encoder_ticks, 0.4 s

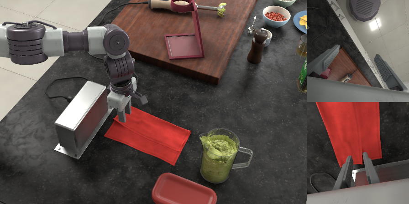R joints 110 47 -126 50 -80 22 -44, 559 -532 37, 4 -4 -100, -70 -71 0, 28. L joints 159 -4 -134 87 -40 70 -173, 446 -14 317, 0 0 -100, 0 100 0, 104. Torso joints 689. Camera 325 -1323 1025, 26 62 -74, 93 -36 2
3298,2582,612,2619,1142,2295,1550,28,3854,1999,527,3042,1598,2847,83,104,689

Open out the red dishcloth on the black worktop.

3280,2596,623,2637,1158,2281,1569,28,3854,1998,527,3041,1598,2848,83,104,689
